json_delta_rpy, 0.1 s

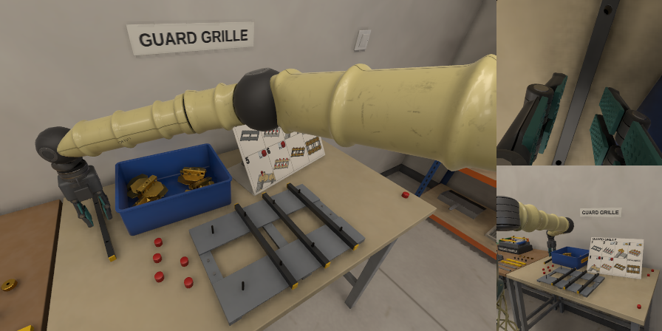R 948 -328 49, 0 0 -100, -52 -86 0, 36. Base. Camera 374 -73 555, 30 -75 -58, -92 -38 1

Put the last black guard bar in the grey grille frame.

{"arm": {"position": {"x": 0.2, "y": 0.2, "z": -4.4}, "rotation": {"roll": 0.1, "pitch": 0.1, "yaw": 0.0}, "grip": 0.34}}
